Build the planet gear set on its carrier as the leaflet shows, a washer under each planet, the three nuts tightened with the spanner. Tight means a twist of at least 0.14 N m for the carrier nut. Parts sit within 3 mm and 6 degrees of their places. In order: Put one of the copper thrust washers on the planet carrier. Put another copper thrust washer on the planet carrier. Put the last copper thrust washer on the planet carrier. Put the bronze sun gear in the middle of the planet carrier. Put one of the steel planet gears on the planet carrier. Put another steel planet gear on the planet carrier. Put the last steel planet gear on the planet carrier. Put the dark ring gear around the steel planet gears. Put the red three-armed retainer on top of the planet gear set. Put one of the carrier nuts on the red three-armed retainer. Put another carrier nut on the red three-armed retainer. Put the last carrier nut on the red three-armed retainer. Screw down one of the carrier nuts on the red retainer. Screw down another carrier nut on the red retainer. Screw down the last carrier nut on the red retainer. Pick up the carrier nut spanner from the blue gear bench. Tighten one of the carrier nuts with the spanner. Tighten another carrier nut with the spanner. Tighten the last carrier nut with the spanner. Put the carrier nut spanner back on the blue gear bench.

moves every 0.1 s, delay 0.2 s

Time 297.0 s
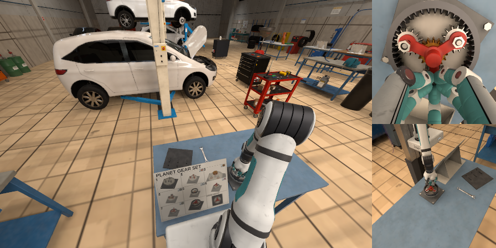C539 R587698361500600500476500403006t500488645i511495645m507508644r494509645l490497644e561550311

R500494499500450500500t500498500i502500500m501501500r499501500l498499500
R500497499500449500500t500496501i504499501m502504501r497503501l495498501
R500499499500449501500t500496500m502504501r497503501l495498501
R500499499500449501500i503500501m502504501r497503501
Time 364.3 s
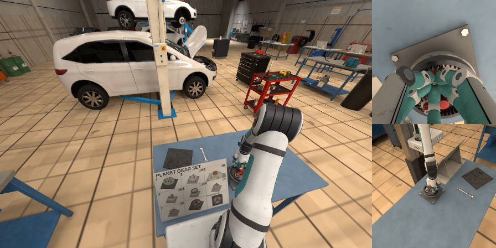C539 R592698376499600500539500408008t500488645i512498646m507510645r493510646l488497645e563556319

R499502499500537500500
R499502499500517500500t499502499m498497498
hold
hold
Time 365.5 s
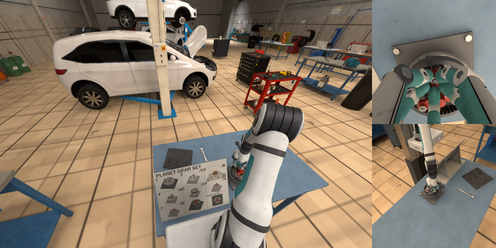C539 R592696376500600500577500436016t500484646i515496647m509513646r491513647l485495646e563555318

R500499499500449500500t500499500i501499500
R500499498500449500500
R500499499500449500500
R500499499500449500500
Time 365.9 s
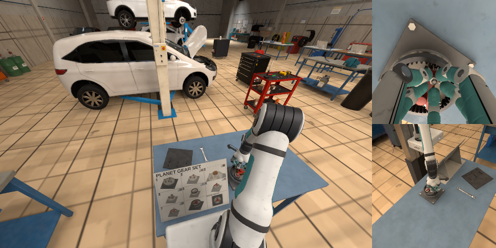C539 R592696376500600500600500498018t500483646i516495647m510514647r490514647l484495647e563555318

R500499499500449500500
R500499499500449500500
R500499499500449500500
R500499499500449500500
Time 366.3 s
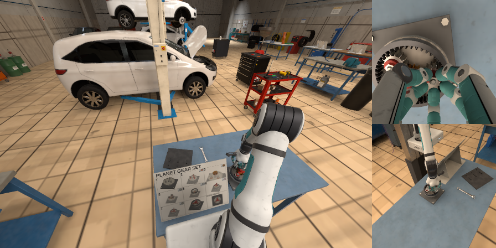C539 R592696376500600500572500569018t500483646i517495647m510514647r490514647l484495647e563555318

R500499499500449500500
R500499499500449500500
R500499499500449500500
R500499498500449500500
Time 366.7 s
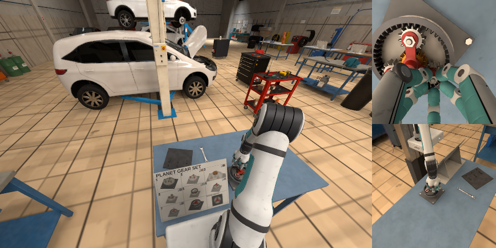C539 R592696377500600500503500600018t500483646i517495647m510514647r490514647l484495647e563555318

R500499498500449500500
R499499499500449500500
R499499499500449500500
R500500499500449500500
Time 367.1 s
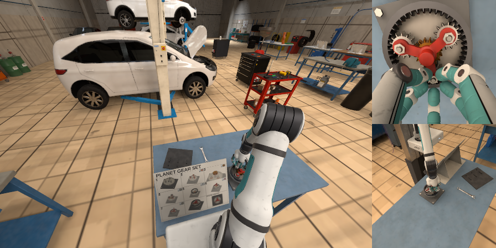C539 R591696377500600500425500567018t500483646i517495647m510514647r490514647l484495647e563555318

R501501499501449500500
R500503499501449500500
R500504499500449500500
R500504498500449500500t500503500i499500501m498497500r502497500l503501500
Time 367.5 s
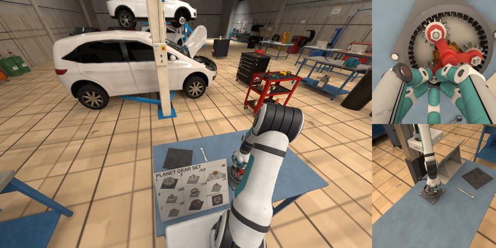C539 R592697377500600500400500505018t500483646i516496646m510514647r490514647l484495647e563555318

R500503498501449500500t500505500i497501501m497496500r503496500l505501500
R500501499501454500500t500503500i498500501m499498500r502498500l502500500
R500501500500473500500t500502498i497499498m499494496r502497497l504501497
R500501500500491500500i495498497m500492496r503497497l504501497
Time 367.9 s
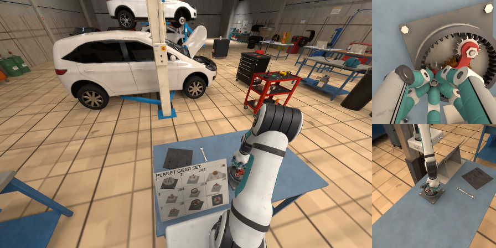C539 R591698376500600500425500434014t500485647i514498646m506515648r491511647l487496647e563556319

Rt500502498m501491496
Ri495498498m502491497
R501500500501505500500l502502499
R501500500501524500500
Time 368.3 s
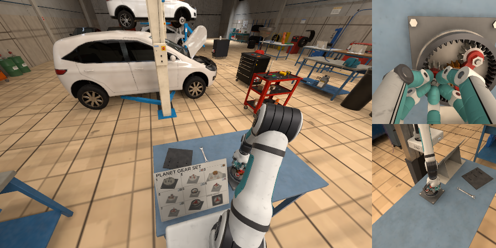C539 R591698376500600500436500423013t500485646i515498646m505515647r493509645l488495646e563556319

R501500500500543500500m502491497
R501500500500551500500
R500501500500552500500i496501498m499494497
R500501499500551500500i497503498m497496497r500497498l502500498
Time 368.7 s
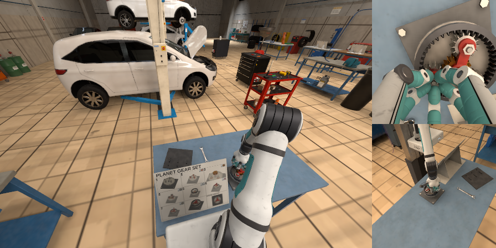C539 R592698376500600500410500457012t500485645i513496645m509512646r494510645l488497646e564556319

R499501498500551500500i498505498m496499498l503499498
R499502498500552500500i499503499m496498498r500498499l503500498
R499502499500552500500
R499501499500552500500m498498499
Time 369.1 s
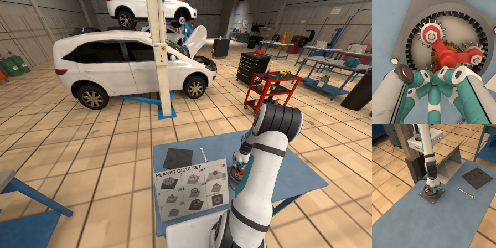C539 R592698377500600500409500541009t500486645i511496644m508510645r493510644l488496645e563556319

R499501499500552500500m499498499
R499501498500552500500
R499501498500552500500
R499501498500552500500
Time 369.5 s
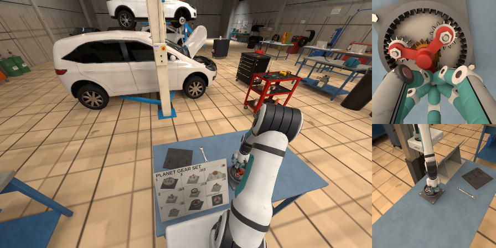C539 R592698377500600500456500590009t500486645i511495644m508509645r493510644l488496645e563556319

R499501498500551500500r501498499
R499501498500551500500i498501499
R498501499500552500500
R498501499500552500500
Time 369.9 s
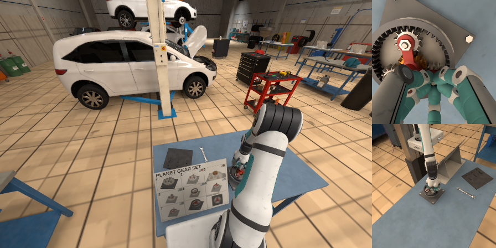C539 R592698377500600500531500595009t500486645i511495644m508509645r494510644l488497645e563556319

R499501498500552500500
R499501498501552500500i499501500m498499499
R499502498501552500500l502498500
R499502499500551501500l502499500
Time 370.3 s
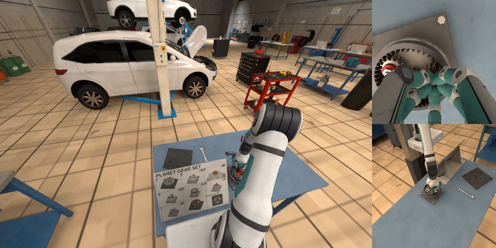C539 R592698377501600500593500537009t500486645i511495644m508509645r494511645l489498644e563556319

R499501499500551501500m498498499
R499501499500552500500
R499502499500552500500
R499501499500552500500
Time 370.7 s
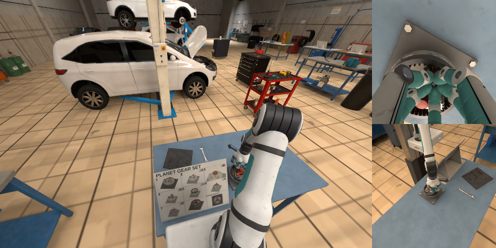C539 R592698376500600500596500470009t500487645i511496644m508510645r494511645l489497645e563556319

R499501499500552500500
R499502499500552500500i499501499l502500499
R499501499501552500500
R499501499500552500500
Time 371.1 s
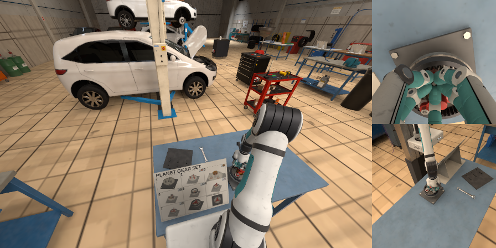C539 R592698376500600500547500412009t500487645i511496644m508509645r495510644l489497645e563556319

R499501499500545500500
R499501499500526500500
R499501499
hold
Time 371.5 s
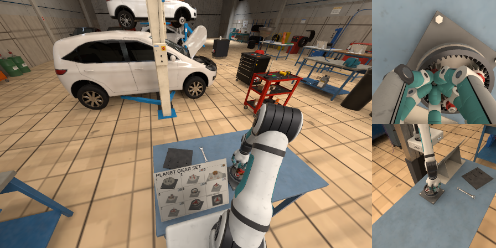C539 R592698376500600500479500402011t500485646i512495645m509510646r494511645l488496645e563556319

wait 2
Rt500500499i500501500m498500499r499499500l500500499
Rt500498500i503500501m500503500r497503501l496499501
Rt500496501i505500502m502505501r495505502l494498502
R499500498i505500502m502506501
R499497498m502507502
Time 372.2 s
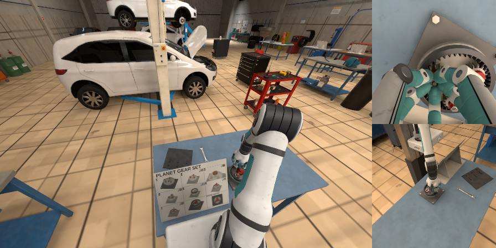C539 R592698376500600500478500402013t500484645i513494645m510510645r492512645l487495645e563556319

R499493497m502508502
R499492497m501505502l499500500
R499494499
R500497500m500500501
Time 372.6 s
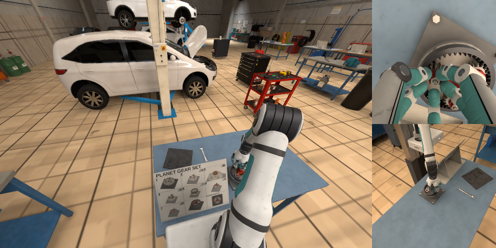C539 R591696376500600500478500403022t500481647i517494647m511515646r489516647l483494647e563555317

Rm500499500
hold
hold
R499492498
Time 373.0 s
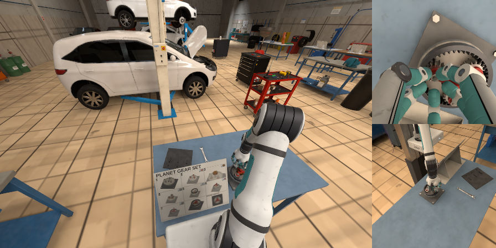C539 R591695376500600500478500403022t500481647i517494647m511516647r489516647l482494647e563555317

R499486498
R500487499
R500491500
R500495500
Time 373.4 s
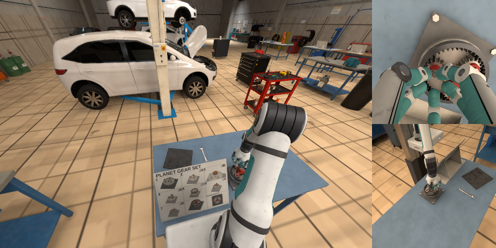C539 R591692376500600500478500403022t500481647i517494647m511516647r489516647l482494647e562553316

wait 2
Ri501500500l499500500
Rt500490504i513496505m506508504r494508504l486496505
Rt500467507i547485506m519526507r480527507l454485507
Rt500446503i568478498m530541504r470541504l433478498
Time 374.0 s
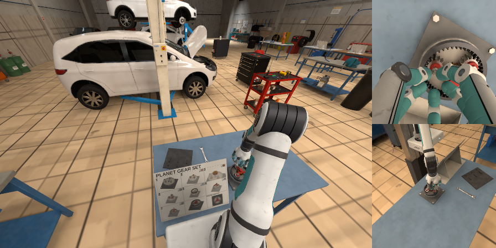C539 R591690376500600500478500403022t500481647i518494647m511516647r489516647l482494647e561552315

Rt500447497i574476481m531543498r469543498l427476481
Rt500463494i553483476m525534493r476533493
Rt500480495l476492486
Rt500492497l489497492
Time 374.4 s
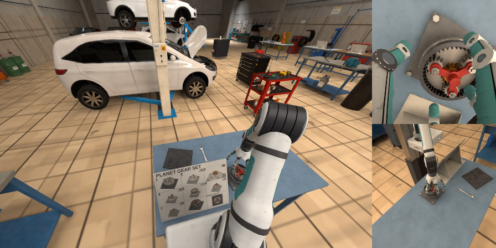C539 R591690376500600500478500403134t500422650i593470644m543560652r457560652l407470644e561552315

Ri505498495m502503498l492498493
R499498499t500500499l495498496
R495495502l496499496
R491492506500499500500t500503500m499499500r501499500l498499498
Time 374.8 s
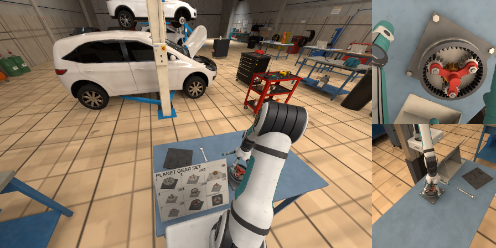C539 R591690376500600500478500403158t500410647i611464630m553573647r448572647l391465632e561552315

R489494508500493499500r500499500
R488499508500487499500t500505501i499500501m498497501r502497501l503501502
R487503509500483500500t500501500i500500501m500499500r500499500l501500500
R486504510500481500500t500503500m498497500r502497500
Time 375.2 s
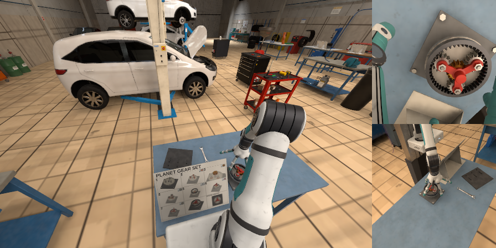C539 R588688379500600500482500402158t500412647i613463629m552572647r448571647l387463629e559552315

R484505511500480500500t500506499m496495499r504495499l498499498
R483506512500480500500t500509500m494493500r505493500
R482507514500480500500t500510500m494492499r506492499
R481507515500480499500t500508500m494492500r506492500
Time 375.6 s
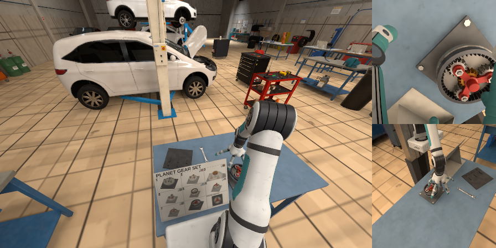C539 R582690384501600499510499401150t500417647i613463629m549567647r451567647l388464629e557554318

R481508514500480499500t500506500m494492500r506492500
R482507515500480500500t500505500m494491500r506492500
R482507515499480500500t500505500m494491500r507491500
R482506515500480500500t500507500m494491500r506491500
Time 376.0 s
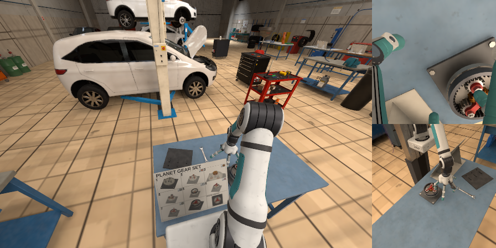C539 R574694390502600499540498408126t500429647i613463629m541557647r458557647l387463629e554557323

R481507515500480500500t500508500m494491500r506491500
R481507515500480500500t500508500m497496500r503496500
R481507515500480500500t500508500m497496500r503496500
R481507515500480500500t500508500m496495500r504495500
